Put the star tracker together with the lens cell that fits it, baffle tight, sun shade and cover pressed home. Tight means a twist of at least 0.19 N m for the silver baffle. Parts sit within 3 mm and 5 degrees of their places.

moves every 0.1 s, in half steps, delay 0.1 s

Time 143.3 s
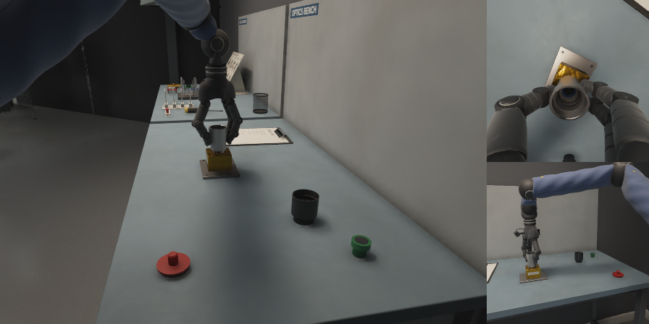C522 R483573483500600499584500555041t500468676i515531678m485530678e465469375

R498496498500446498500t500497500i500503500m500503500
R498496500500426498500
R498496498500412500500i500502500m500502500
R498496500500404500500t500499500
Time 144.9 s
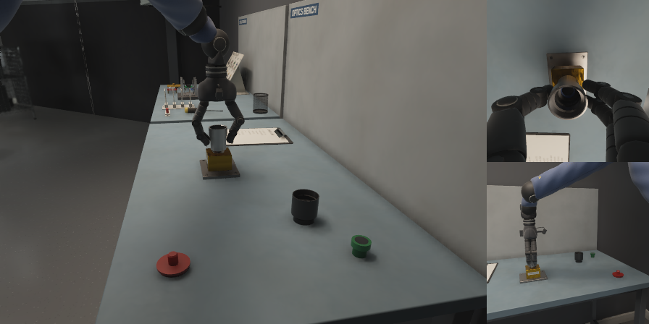C522 R484573484500600499402500481049t500464676i515535678m485535678e441447382

R496496497500408500500e506506503
R496498499500406500500e508506503
R498496498500406498500e506506503
R498496498500406498500e506506503
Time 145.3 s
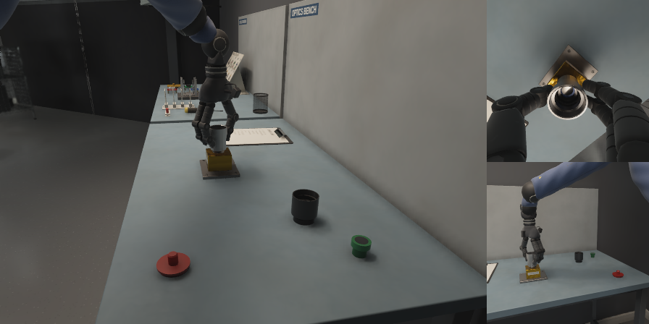C522 R483573484500600500438500421049t500464676i515535678m485535678e440447383

R496496497500406500500e505506505
R496496497500406500500e505506507
R496496497500408500500e507506505
R496496497500410500500e507506505
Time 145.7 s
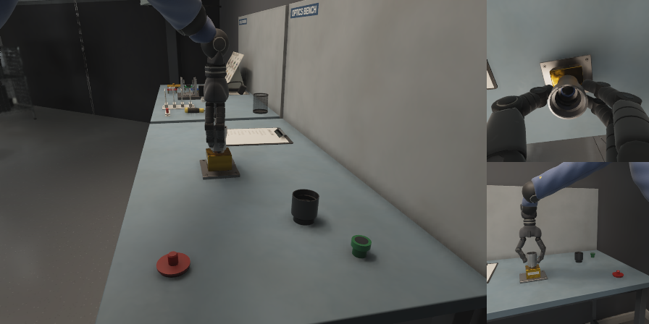C522 R483573483500600500506500400049t500464676i515535678m485535678e440446382

R498498498500408500500e505506507
R498498498500408500500e505506507
R498496500500410500500e507506505
R498496500500410498500e507506505
